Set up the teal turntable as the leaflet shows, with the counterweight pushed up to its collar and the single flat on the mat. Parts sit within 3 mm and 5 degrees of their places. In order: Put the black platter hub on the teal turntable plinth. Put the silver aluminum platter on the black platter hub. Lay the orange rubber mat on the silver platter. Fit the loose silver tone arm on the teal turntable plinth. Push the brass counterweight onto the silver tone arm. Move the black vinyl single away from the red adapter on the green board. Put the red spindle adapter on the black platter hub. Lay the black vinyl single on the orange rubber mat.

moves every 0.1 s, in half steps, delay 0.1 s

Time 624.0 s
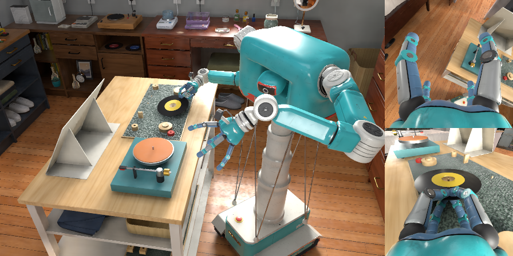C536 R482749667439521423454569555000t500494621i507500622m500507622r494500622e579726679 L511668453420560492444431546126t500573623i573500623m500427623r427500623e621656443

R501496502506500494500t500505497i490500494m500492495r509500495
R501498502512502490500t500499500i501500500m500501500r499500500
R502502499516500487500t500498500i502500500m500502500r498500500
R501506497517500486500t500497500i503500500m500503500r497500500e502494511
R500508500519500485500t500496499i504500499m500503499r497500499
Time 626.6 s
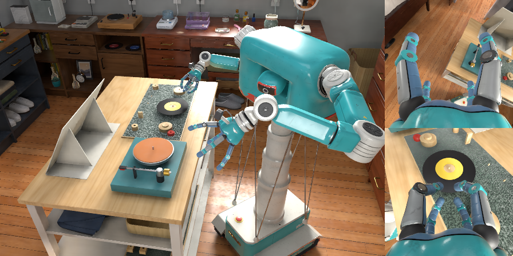C536 R488738674448556435463554576046t500470623i529500624m500529623r471500623e586713694 L511668453420560492444431546126t500573623i573500623m500427623r427500623e621656443

R493452464538470518500m500506500
R490472444543464522500r497500500
R487486432546460523500
R485490429545458521500
R485490429544456519500
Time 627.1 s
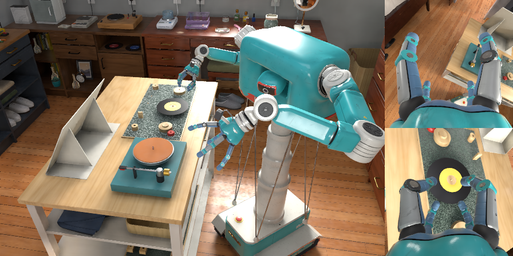C536 R486730661456570444432514572062t500463623i537500623m500537623r463500623e578709701 L511668453420560492444431546126t500573623i573500623m500427623r427500623e621656443

R485490429542454518500e427492519
R485490429540452517500
R485490429539450515500
R486492430539450513500
R487492428538448511500
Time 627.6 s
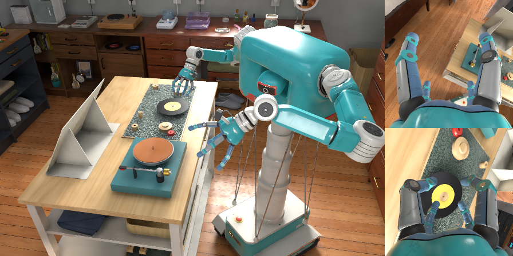C536 R482729640467585458407477527062t500462623i538500623m500537623r462500623e553704705 L511668453420560492444431546126t500573623i573500623m500427623r427500623e621656443

R487492428535446510500
R487490428533444507500
R486490430532444505500
R484490432531444504500
R486490430530442502500e394482433
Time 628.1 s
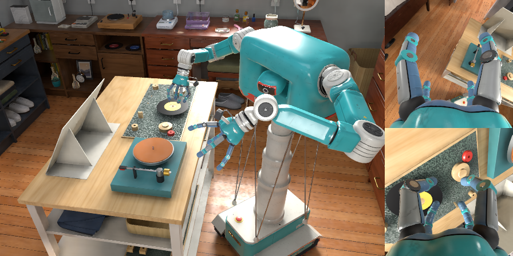C536 R478728622478593471408470474062t500462623i538500623m500537623r462500623e520696697 L511668453420560492444431546126t500573623i573500623m500427623r427500623e621656443

R488488429529440500500
R488488429527440497500
R485490429524440496500
R484492427523440495500e429476413
R485500429522440493500e437470414
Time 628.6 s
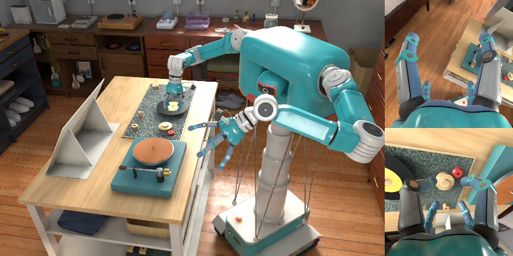C536 R474726601492599490443487419062t500462623i538500623m500537623r462500623e497691674 L511668453420560492444431545126t500573623i573500623m500427623r427500623e621656443

R489528443517448494500
R494556461513458494500
R497562481508470495500
R499554491505482497500
R501542497502490499500
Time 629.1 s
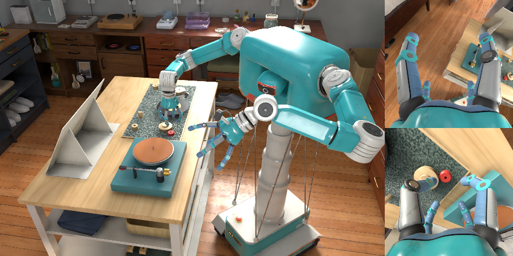C536 R472738592499600500473500404062t500462623i538500623m500537623r462500623e492693661 L511668453420560492444431546126t500573623i573500623m500427623r427500623e621656443

R501526502
R501510502
R501500502500500500500
hold
hold
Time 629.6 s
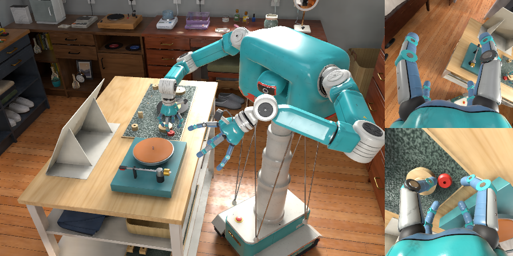C536 R472743592500600501476501403062t500462623i538500623m500537623r462500623e493694661 L511668453420560492444431545126t500573623i573500623m500427623r427500623e621656443

R503510501
R506526501
R506536501
R503538501
R500532500
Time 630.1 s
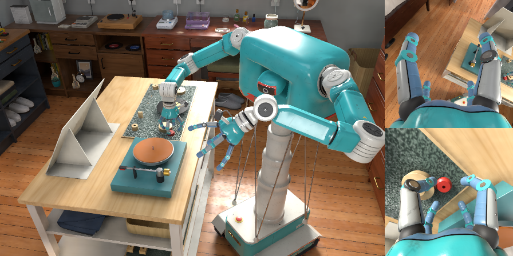C536 R472750592500600501476501403062t500462623i538500623m500537623r462500623e495697661 L511668453420560492444431546126t500573623i573500623m500427623r427500623e621656443

R500524500
R500516500
R501508502
R501502502
hold
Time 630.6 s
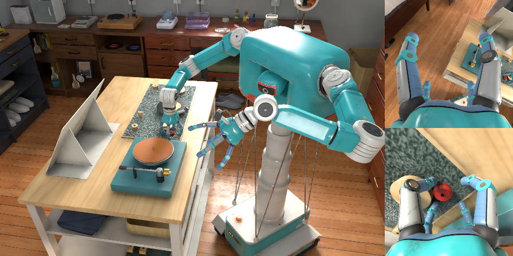C536 R472756592500600500476500403062t500462623i538500623m500537623r462500623e496699660 L511668453420560492444431545126t500573623i573500623m500427623r427500623e621656443

hold
Rt500509500i492500500m500492500r509500500
Rt500512500i488500500m500488500r512500500
Rt500512500i488500500m500488500r512500500
Rt500512500i488500500m500488500r513500500
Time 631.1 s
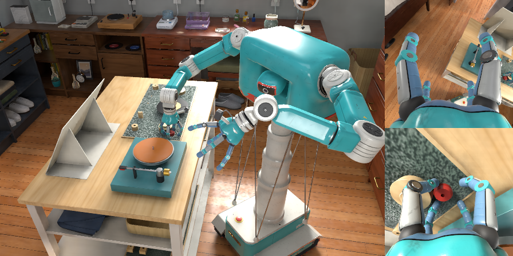C536 R472756592500600500476500403046t500472623i530500623m500530623r469500623e496699660 L511668453420560492444431545126t500573623i573500623m500427623r427500623e621656443

R503498501t500512500i488500500m500488500r513500500
Ri488500500m500487500r513500500
Rt500503497i497500498m500495497r505500497
Rt500506495i493500495m500490494r510500494
Rt500508495i491500494m500488493r512500493
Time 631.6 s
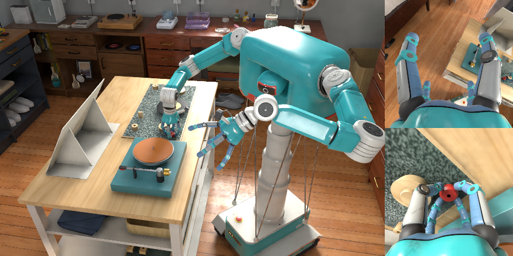C536 R472755592499600500476500403034t500478624i523500624m500525625r476500625e496699660 L511668453420560492444431546126t500573623i573500623m500427623r427500623e621656443

Rr511500495
Rt500507497i492500497m500489496r510500496
R501494502
R501486502
R501474502
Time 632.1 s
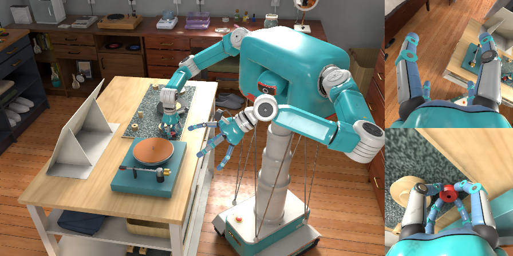C536 R472754592500600501476500403033t500478623i522500623m500524623r476500623e496699660 L511668453420560492444431545126t500573623i573500623m500427623r427500623e621656443

R502462499
R499448498
R497436499
R498420497
R498404489500502500500
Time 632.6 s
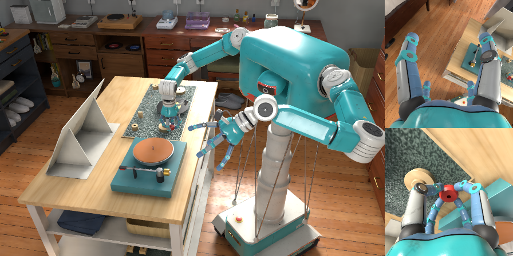C536 R472740591500600500476500403033t500478623i522500623m500524623r476500623e492693660 L511668453420560492444431546126t500573623i573500623m500427623r427500623e621656443

R490408466500506500500e465446468
R475430433500510500500e463450431
R464452407500512500500
R462466394499512498500
R462470389500512500500
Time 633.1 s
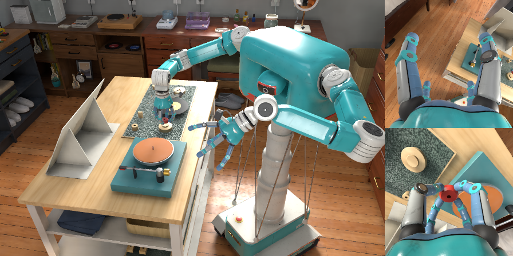C536 R464724572501600500467500405033t500478623i522500623m500524623r476500623e485683640 L511668453420560492444431545126t500573623i573500623m500427623r427500623e621656443

R462472386500512500500
R464482392498512501500
R467498405499510503500
R477520431499508503500
R489542462
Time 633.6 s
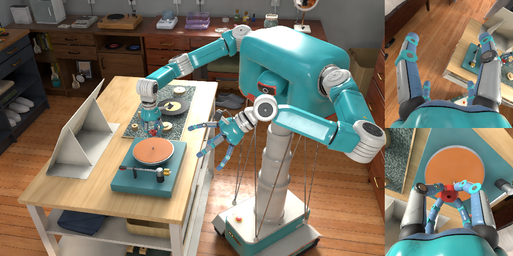C536 R455724544501600501458501409033t500478623i522500623m500524623r476500623e489674609 L511668453420560492444431545126t500573623i573500623m500427623r427500623e621655443

R496550486498502501500
R498540497498502501500
R500522500
R503508501
hold
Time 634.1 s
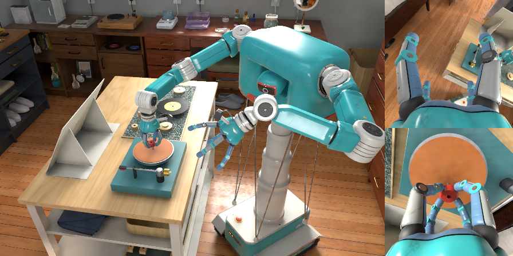C536 R455732543500600500457500410033t500478623i522500623m500524623r476500623e491678606 L511668453420560492444431545126t500573623i573500623m500427623r427500623e621655443

R501496502
hold
R503498501
R505502504
R506506506
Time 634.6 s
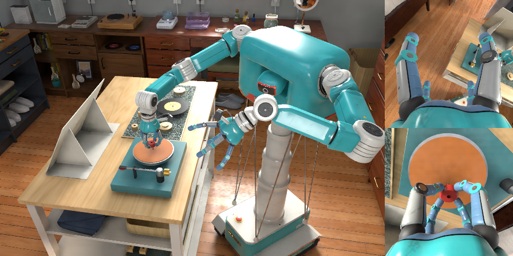C536 R455732544500600500457500410033t500478623i522500623m500524623r476500623e491678607 L511668453420560492444431545126t500573623i573500623m500427623r427500623e621655443

R506506506501500497500
R505506504
R504506502
R501506502
R501504502
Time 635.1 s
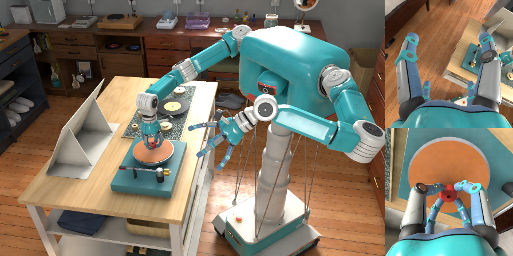C536 R456735544502600500457501410033t500478623i522500623m500524623r476500623e491679607 L511668453420560492444431545126t500573623i573500623m500427623r427500623e621655443

R503504501
R503506501
R502508503
R501508502
R501508502
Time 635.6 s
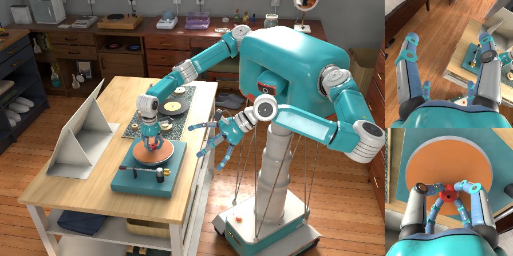C536 R456737544502600500457501410033t500478623i522500623m500524623r476500623e492680607 L511668453420560492444431545126t500573623i573500623m500427623r427500623e621655443

R501506502
R501504502
R503504501
R503502501
R501496502
